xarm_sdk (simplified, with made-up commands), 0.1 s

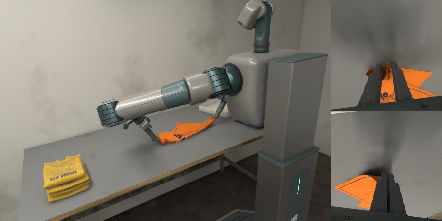R 507 -140 59, 0 57 -82, -100 0 0, 2. L 505 334 35, 0 -50 -87, 100 0 0, 20. Base. Camera -636 835 665, 84 -43 -34, -48 -87 -8
right.set_servo_cartesian([507.0, -140.2, 59.4, -179.9, 35.0, -90.1])
right.set_gripper_position(12)
left.set_servo_cartesian([504.6, 333.6, 35.1, -179.9, 30.1, 90.1])
left.set_gripper_position(131)
base.move(0.0, 0.0, 0.0)

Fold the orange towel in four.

right.set_servo_cartesian([507.1, -140.2, 59.4, -179.9, 35.0, -90.0])
right.set_gripper_position(0)
left.set_servo_cartesian([505.5, 334.1, 36.1, -179.9, 30.2, 90.0])
left.set_gripper_position(251)
base.move(0.0, -0.1, 0.0)
